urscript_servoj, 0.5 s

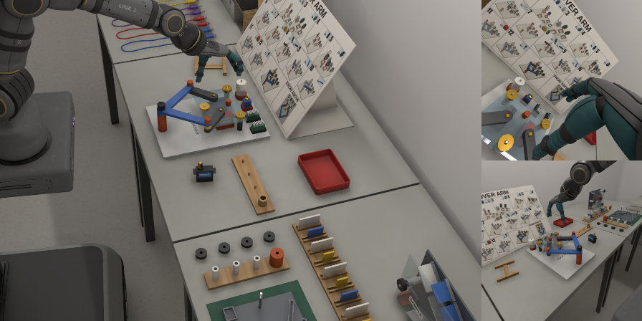R joints 22 14 35 111 -29 17 25, 539 89 168, 8 1 -100, 99 13 8, 81, tips 13 -10 104, 18 88 105, 3 89 105. Torso joints 494. Camera 353 -1159 1134, 14 69 -71, 99 -16 4
servoj([0.3865, 0.2382, 0.6024, 1.9392, -0.5000, 0.3031, 0.4449])
rq_move(0)
set_thumb([0.013, -0.010, 0.104])
set_index([0.018, 0.088, 0.105])
set_middle([0.003, 0.089, 0.105])
set_torso([0.494])

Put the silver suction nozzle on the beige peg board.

servoj([0.1945, 0.0046, 0.4816, 2.1848, -0.7053, 0.4198, 1.0198])
rq_move(92)
set_thumb([0.013, 0.006, 0.105])
set_index([0.018, 0.074, 0.106])
set_middle([0.003, 0.075, 0.105])
